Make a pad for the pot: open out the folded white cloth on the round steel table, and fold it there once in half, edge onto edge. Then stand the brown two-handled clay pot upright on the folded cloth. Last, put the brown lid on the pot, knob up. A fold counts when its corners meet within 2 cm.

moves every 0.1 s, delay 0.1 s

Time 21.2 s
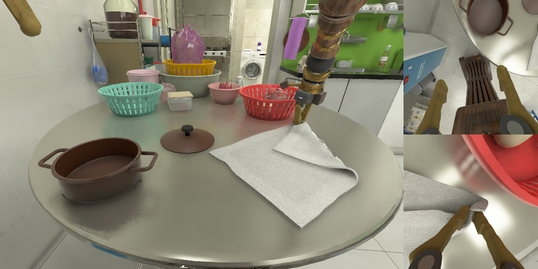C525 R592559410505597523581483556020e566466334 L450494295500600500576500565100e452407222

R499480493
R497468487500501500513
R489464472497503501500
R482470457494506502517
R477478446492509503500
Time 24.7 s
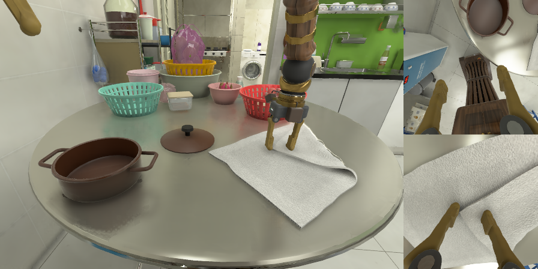C525 R561563373497600500600503503042e542448329 L450494295500600500576500565100e452407223

R508501498
R508502498500499500490
R509502498
R508502499500500500490
R509501499
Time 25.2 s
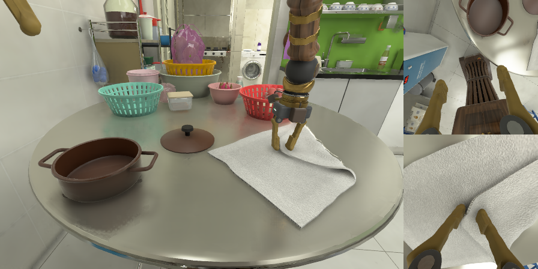C525 R564564373498600500600502503015e544449330 L450494295500600500576500565100e452407222

R508501499500500501492
R508500498500500501493
R508500498500500501495
R508500498
R509499498
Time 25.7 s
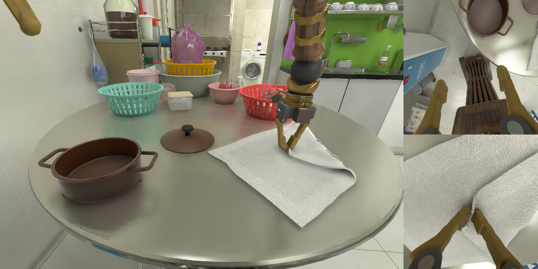C525 R567564373497600500600503503003e546449330 L450494295500600500576500565100e452407222

R509491498
R509482498
R508476497
R507476497e488496496
R505483498
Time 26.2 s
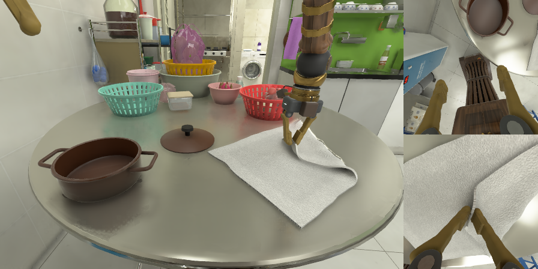C525 R569557372497600500600503503003e547444329 L450494295500600500576500565100e452407222

hold
hold
hold
hold
R509483498500501500500
R519466497500503500500
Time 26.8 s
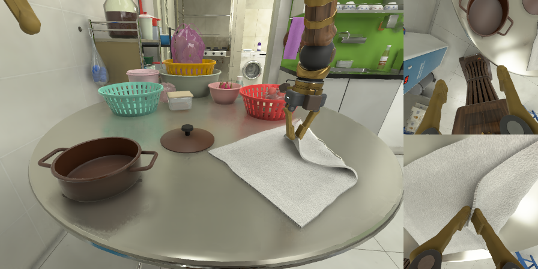C525 R570554372497600500600503503003e547442328 L450493295500600500576500565100e452407222

R530452495500505500500
R539449493500507499500
R549455490500509499500
R558465489500510499500e515494499
R564481490500510499500
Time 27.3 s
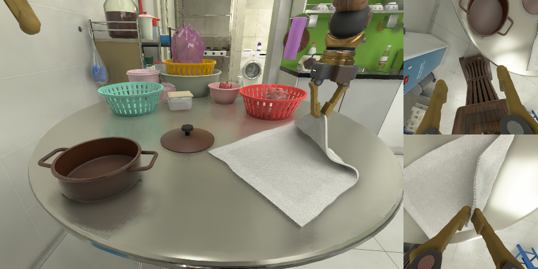C525 R587535369498600500600502492003e554430323 L450493295500600500576500565100e452407222

R567496494500510499500
R567513497500510498500
R564526498500509498500
R557538498500507498500
R549545498501505499500
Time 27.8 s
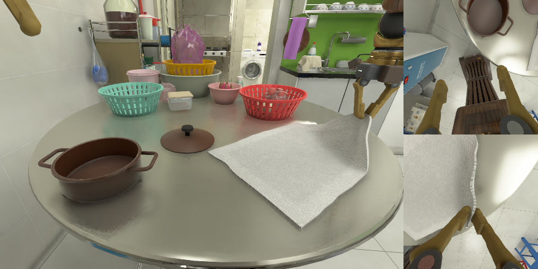C525 R614541368499600499598501479003e572440327 L450494295500600500576500565100e451407222

R537547499
R527543499
R517537499e509540508
R511531499e503535507
R507520499e498526506
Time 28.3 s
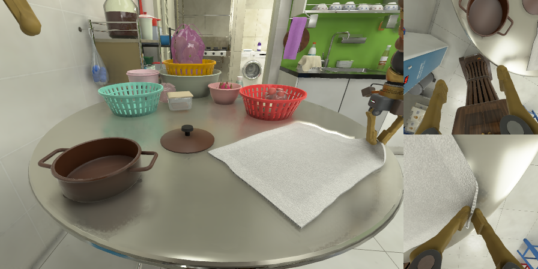C525 R626559368500600500597500477003e583456329 L450494295500600500576500565100e452407222

R503509499500500500520e496515504
R501500499
R500494498500500500524
R500484499
R501474498501500500514
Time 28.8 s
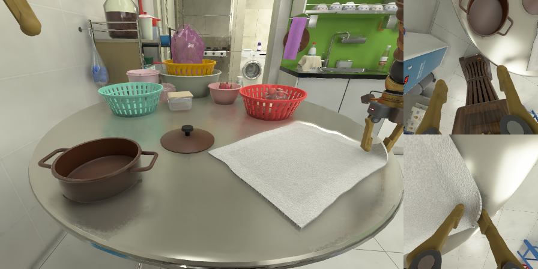C525 R627561368500600500597500477027e584458329 L450494295500600500576500565100e452407222

R505468498
R511471496501500501523
R518483494500500502500
R521495493500500503500
R517501495
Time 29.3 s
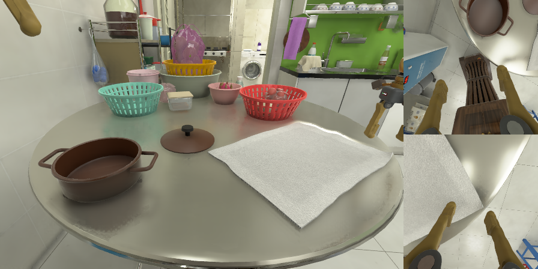C525 R630551367498600501597502477060e585451328 L450494295500600500576500565100e452407222

R509501497
hold
hold
hold
R501511499500499500500
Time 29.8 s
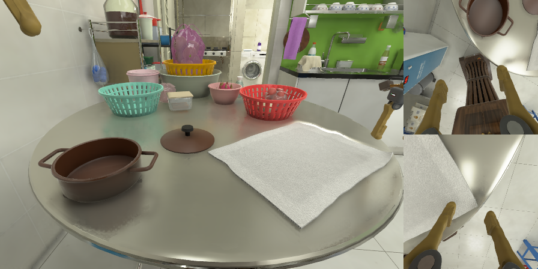C525 R633552366497600501597503477060e589453327 L450494295500600500576500565100e452407222

R502522500500497499500
R502529500
R502527500
R501521499
R500514498
